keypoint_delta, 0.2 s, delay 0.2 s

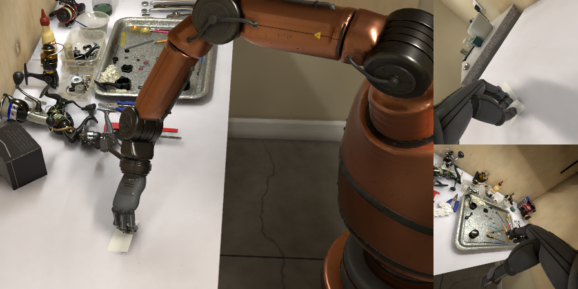R 14 814 1386, 0 100 0, -67 0 74, 81, tips 13 -10 103, 18 89 104, 3 90 105, -11 90 102. L -193 1026 929, 0 100 1, 24 -1 97, 8, tips 13 -30 104, 17 -50 104, 4 -50 104, -11 -48 102. Camera 1038, 0 66 75, 100 0 0

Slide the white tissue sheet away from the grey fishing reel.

R500500500 L500503497499500495502500505t501497499i500501500m500501500r500502500
